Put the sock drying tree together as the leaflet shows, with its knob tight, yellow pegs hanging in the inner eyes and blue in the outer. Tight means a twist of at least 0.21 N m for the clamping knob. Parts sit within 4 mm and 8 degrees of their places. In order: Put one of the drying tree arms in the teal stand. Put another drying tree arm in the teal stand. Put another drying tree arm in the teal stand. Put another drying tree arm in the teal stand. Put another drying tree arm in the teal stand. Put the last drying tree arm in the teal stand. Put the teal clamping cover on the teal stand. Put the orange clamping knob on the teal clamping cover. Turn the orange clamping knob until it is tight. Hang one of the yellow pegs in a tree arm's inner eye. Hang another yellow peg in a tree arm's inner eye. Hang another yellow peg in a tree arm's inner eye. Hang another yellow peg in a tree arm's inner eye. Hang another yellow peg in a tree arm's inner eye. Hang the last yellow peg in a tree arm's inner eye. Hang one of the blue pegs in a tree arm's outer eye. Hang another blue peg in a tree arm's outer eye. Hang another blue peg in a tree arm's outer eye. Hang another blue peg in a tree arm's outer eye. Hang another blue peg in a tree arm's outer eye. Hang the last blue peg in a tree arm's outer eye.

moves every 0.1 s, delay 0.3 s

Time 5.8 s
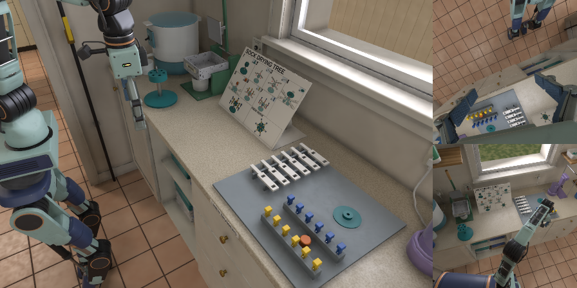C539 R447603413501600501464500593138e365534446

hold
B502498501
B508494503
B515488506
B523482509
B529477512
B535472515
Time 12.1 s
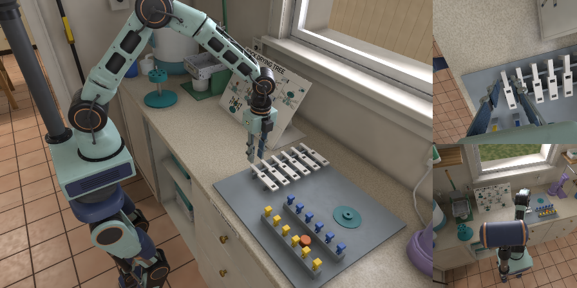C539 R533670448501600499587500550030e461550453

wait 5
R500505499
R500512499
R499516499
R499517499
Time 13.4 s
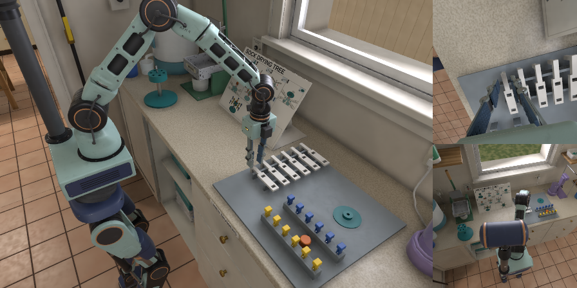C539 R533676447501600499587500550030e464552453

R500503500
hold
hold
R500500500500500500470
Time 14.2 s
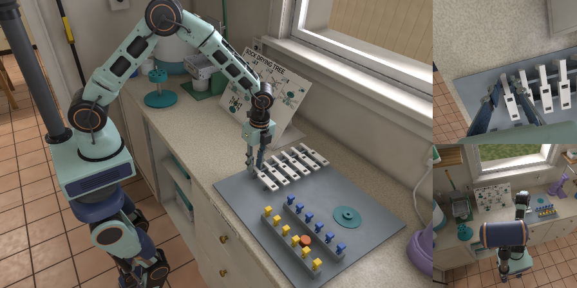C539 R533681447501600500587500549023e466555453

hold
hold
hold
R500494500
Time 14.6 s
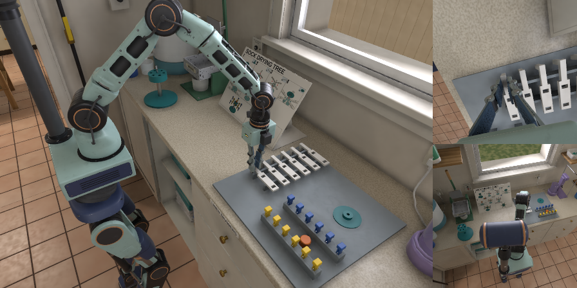C539 R533681447501600500587500549013e466555452

R500487500
R500479500
R500474501
R499468503
R496463505
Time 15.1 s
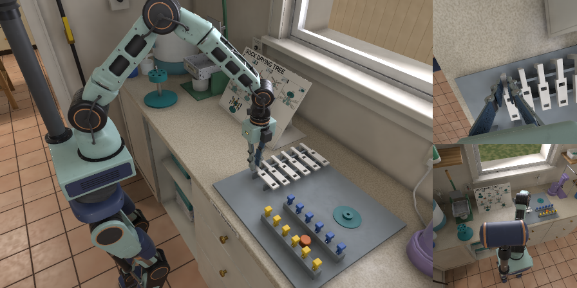C539 R533678447501600500587500549013e465554452

R491461511
R486462519
R480469527
R475476532
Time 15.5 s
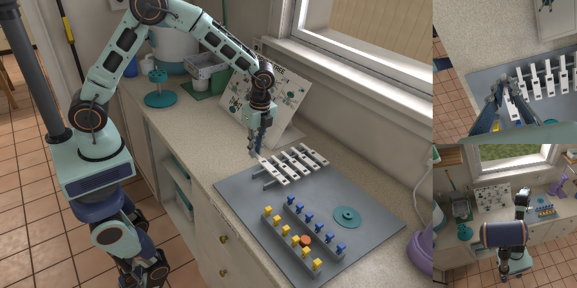C539 R532663448501600500587499549013e458548452

R473483534
R471487536
R471490537
R472490537
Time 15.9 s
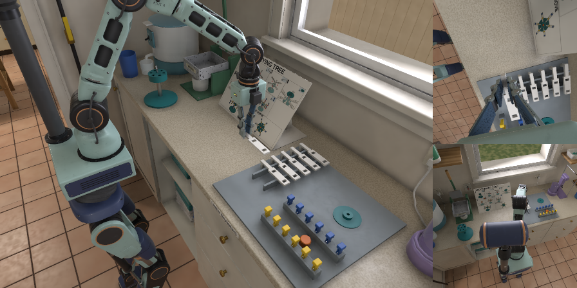C539 R522650461501600500587499549013e446540455

R472490537500501501500
R471489537
R470489537
R471489537
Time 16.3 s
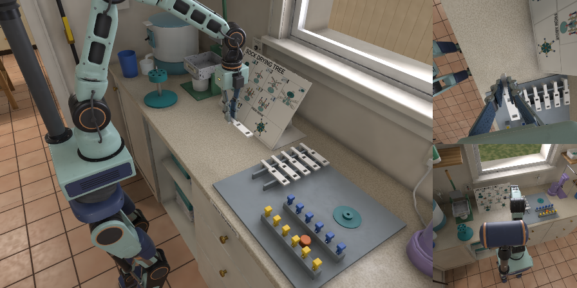C539 R510645477501600499587499549013e435536457

R472489537
R473489536
R472489536
R471490536
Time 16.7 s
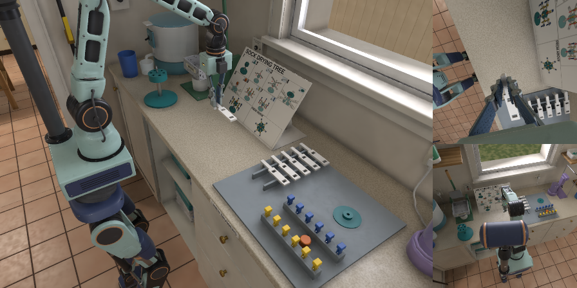C539 R497640494501600499588500548013e427534458

R471491536
R471492537
R471493537
R471494538500501500500
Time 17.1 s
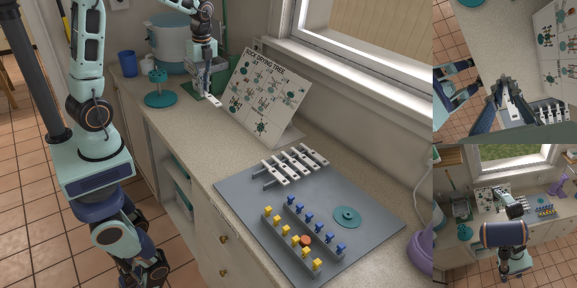C539 R485636510501600499588500548013e422533459

R470495538
R470496538
R470496538
R470497538
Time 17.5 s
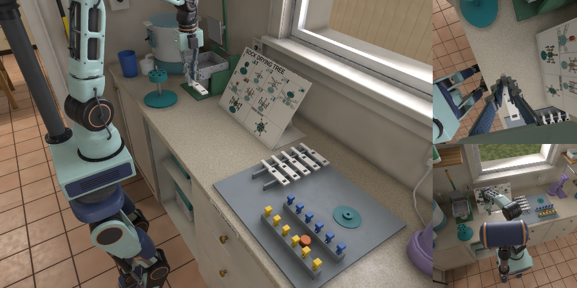C539 R472633526501600499588500548013e420533463

R471499536
R472499537
R472500537
R471501537
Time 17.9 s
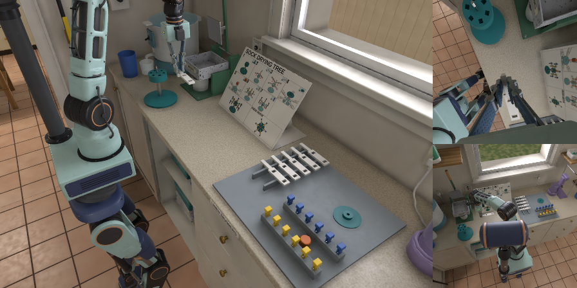C539 R459631543501600499588500547013e420535469

R471502535
R473502533e502510521
R478502528
R482501524
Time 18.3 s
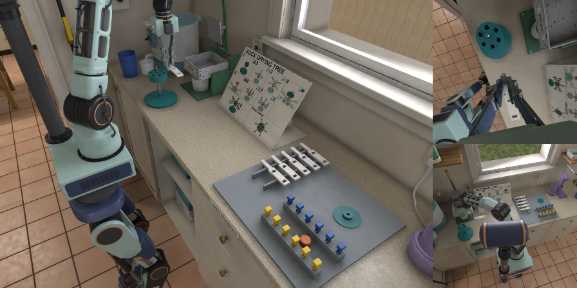C539 R447631560501600499588500548013e420538479

R486501517
R491501511
R495500506
R497500504
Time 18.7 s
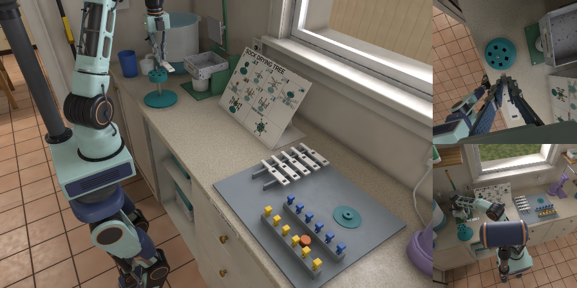C539 R437632571501600499588500548013e420543488

hold
R499500501
hold
hold
